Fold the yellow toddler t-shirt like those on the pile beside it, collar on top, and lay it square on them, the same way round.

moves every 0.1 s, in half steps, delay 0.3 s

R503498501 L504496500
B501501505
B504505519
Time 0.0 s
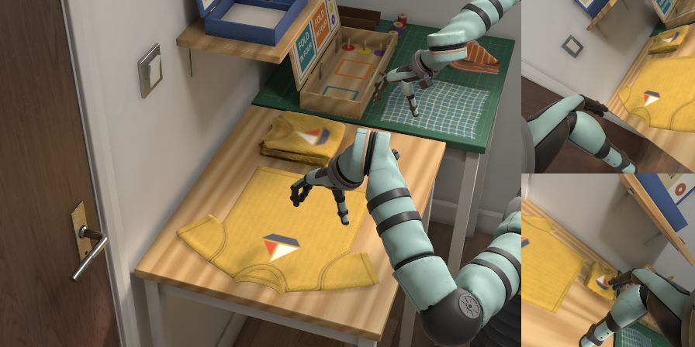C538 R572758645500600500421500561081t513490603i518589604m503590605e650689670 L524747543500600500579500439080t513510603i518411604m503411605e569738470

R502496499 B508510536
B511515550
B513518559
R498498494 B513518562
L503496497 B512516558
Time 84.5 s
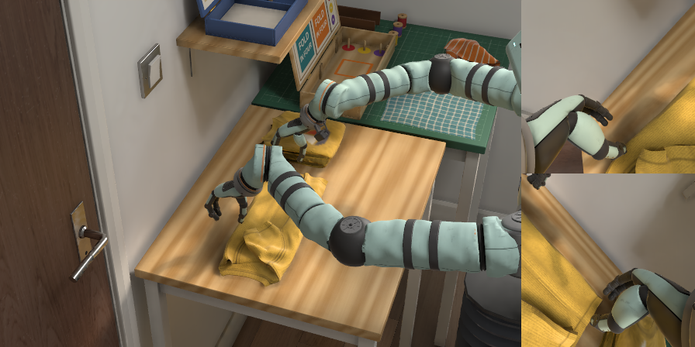C538 R513802659501600500406501535036t513515604i518564605m503564605e605757679 L478800603501600500594499465040t513487605i518434605m503434606e539754530

hold
hold
R501498494 L505498494 B501500499
R503496490500498500500 L507496487500498502500 B503501496
R503496484500496500500 L508496481500496500500 B505502493
R500498480500496500500 L510498475502496500500 B506502491
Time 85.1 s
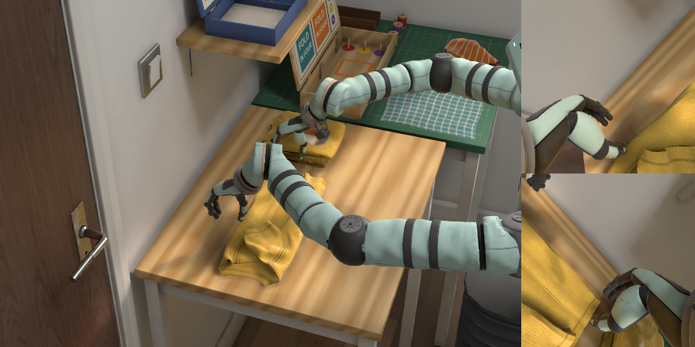C538 R513801659500600500406500535036t513515604i518564605m503564605e605757679 L478800603501600500594499465040t513487605i518434605m503434606e539754530

R502498474500496500500 L511498469502496500500e493498469 B508503489
R505496471500494500500 L514498464500494500500 B510504487
R504496467500494500500 L518496460500494500500 B511504485
R504498465500494500500 L519498455500494498500 B512504483
R505496463500492500500 L520496453500492498500 B514504481
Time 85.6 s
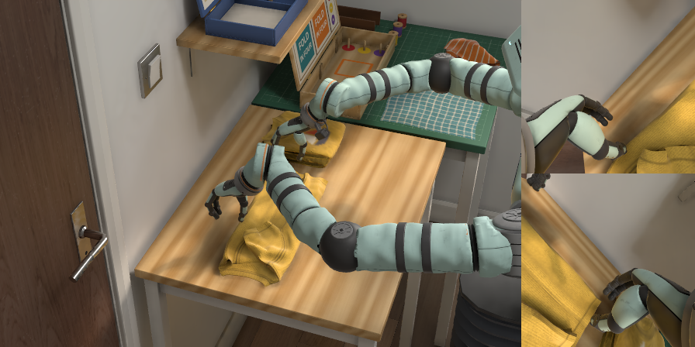C538 R513801659500600500406500535036t513515604i518564605m503564605e605757680 L478800603500600500594500465040t513487605i518434605m503434606e532754526

R506496461500492500500 L521496450498492498500 B514504480
R505498459500492500500 L520498450498492500500 B515505479
R505496459500492500500 L521498449500492500500 B515505479
R504496458500492500500 L520496447500492498500 B515505480
R506496460500492500500 L522496448500492498500 B515505480
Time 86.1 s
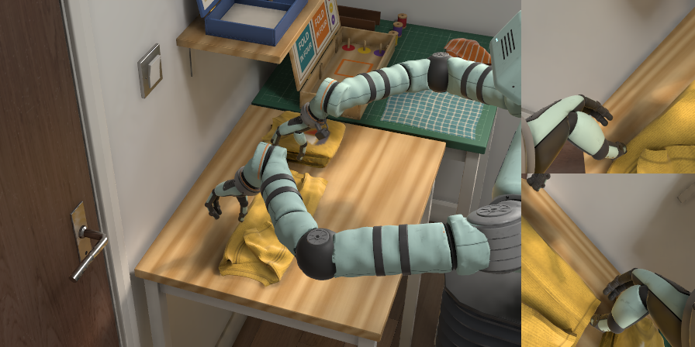C538 R513801659500600500406500535036t513515604i518564605m503564605e604758682 L479800603500600500594500465040t513487605i518434605m503434606e520755521

R505496460500492500500 L522496452500492498500 B514505480
R505498464500492500500 L520498456500492498500 B513505481
R505496465500492500500 L518496458500492500500 B512504483
R506496469500494500500 L518496462500494500500 B512504485
R505498474500494500500e490496495 L515496466498494499500 B510503486
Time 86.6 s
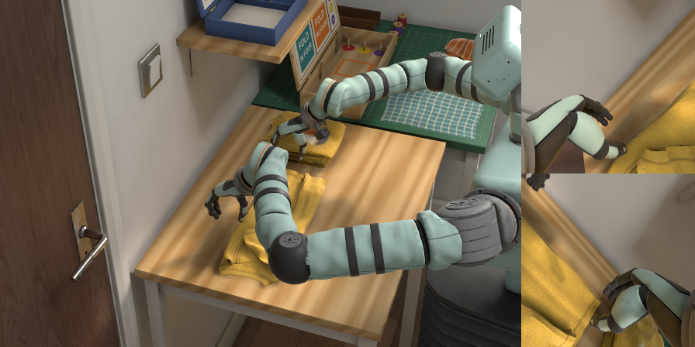C538 R513801659500600500406500535036t513515604i518564605m503564605e603759684 L478800603500600500594500465040t513487605i518434605m503434606e509754519

R504498478 L510496472 B508503488
R505496482500496500500 L512496479500496500500 B507502491
R504494486 L510496484 B505502493
R504496492 L507496489
B501500499
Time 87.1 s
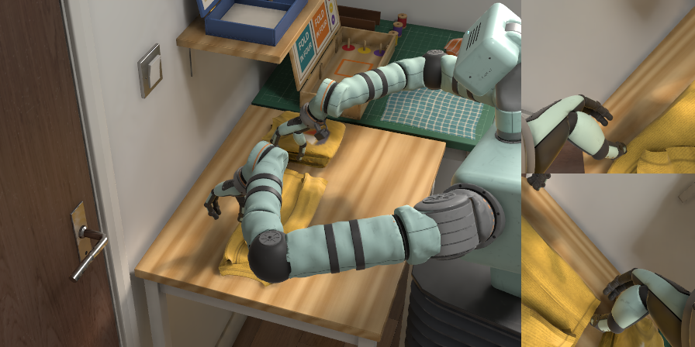C538 R513801659500600500406500535036t513515604i518564605m503564605e602758686 L478800603500600500594500465040t513487605i518434605m503434606e502752519

hold
hold
hold
hold
hold
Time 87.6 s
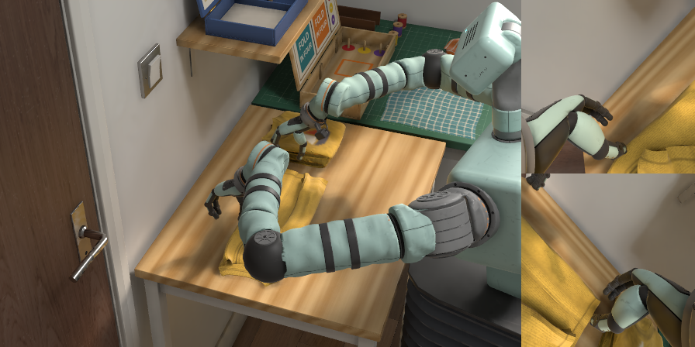C538 R513801659500600500406500535036t513515604i518564605m503564605e602758686 L478800603500600500594500465040t513487605i518434605m503434606e501752519

R502494489500494500500t500503500i500496500m500496500 L503494495500506500500t500496500i500503500m500504500
R504490475500488500500i500498500m500499500 L502492493500510500500t500494500i500505500m500506500
R504488469500484500500t501509499i500494499m500497499 L501492491500514500500
R503488465500482500500t500503500i500497500m500497500 L501494489500516500500t500496500i500505500m500504500
R502486461500480500500t500505499i500496499 L500494487500516500500t500497499i500502500m500502499
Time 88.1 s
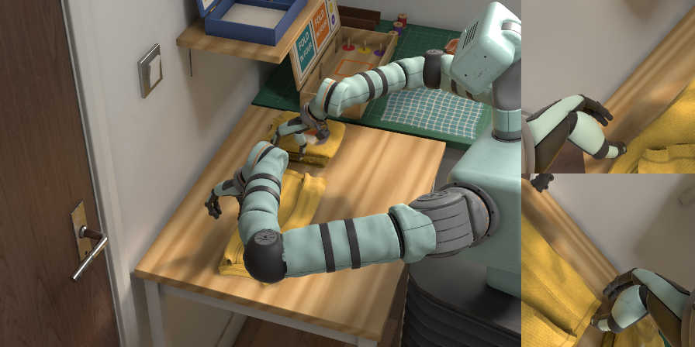C538 R513800657500600500405500531032t513517604i518562605m503562605e601758686 L478799602500600500592500462035t513484605i518436605m503437606e501752517

R503486459500480500500t499499500i500500501m500499500 L501494489500518500500t501491498i500506499m500504499
R502488457500478500500t500503500i500498500m500499500 L501492489500520500500t500499500i500501500m500501500
R504490454498476501500t501509499i500494499m500497499 L502492487500522500500t500494499i500504499m500503500
R503488453498476501500t500499501i500501500m500499500 L501494485501522502500t499503501i500499501m500499501
R502488451500476500500i500502500 L502494487501524502500m500499500
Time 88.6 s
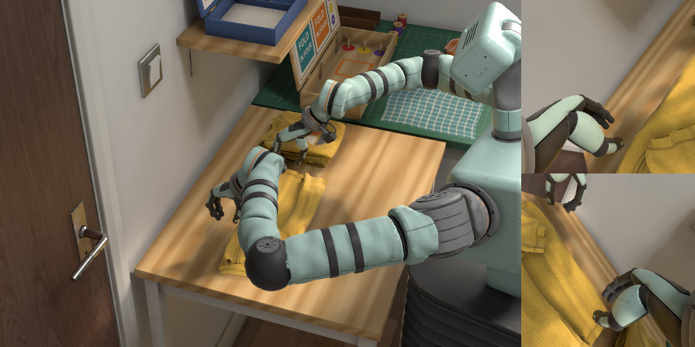C538 R513798646500600501401500512025t513521604i518558605m503559605e599758685 L478798599500600500584500447021t513477604i518443605m503442605e502751511

R500490449500474500500t499494501 L500494487500524500500t500504501
R499492448500472500500 L499496485500524500500
R499492448500472500500 L502494487500526500500
R500494445498472501500 L502494487500528500500
R498494444498472501500 L502496487500528500500
